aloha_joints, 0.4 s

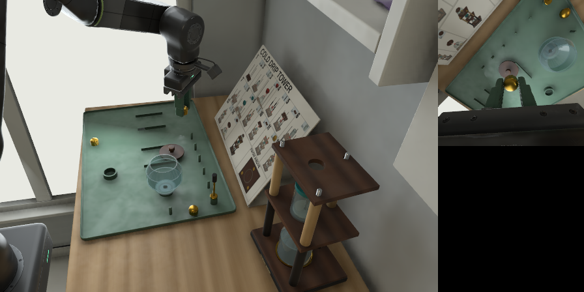R joints -39 39 72 6 67 -106, 522 315 205, -2 10 -100, -60 -80 -7, 25. Torso joints 511. Base. Camera 416 -498 734, 19 76 -62, 97 -22 3
[-0.679, 0.673, 1.262, 0.097, 1.161, -1.853, 0.22, 0.511, 0.000, 0.000, 0.000]

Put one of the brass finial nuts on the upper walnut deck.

[-0.494, 0.593, 1.241, 0.097, 1.284, -2.200, 0.01, 0.511, 0.000, 0.000, 0.000]
